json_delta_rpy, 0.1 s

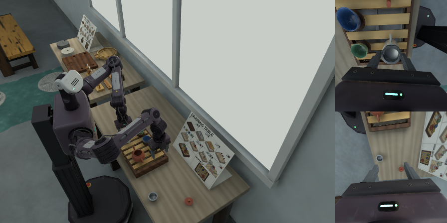R 465 -292 314, 0 0 -100, 97 25 0, 73. L 313 77 139, 0 0 -100, -99 -15 0, 59. Base. Camera 269 -1129 1440, 20 70 -69, 96 -28 -1

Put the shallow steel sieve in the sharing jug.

{"left": {"position": {"x": 0.4, "y": 0.1, "z": -2.6}, "grip": 0.48}}
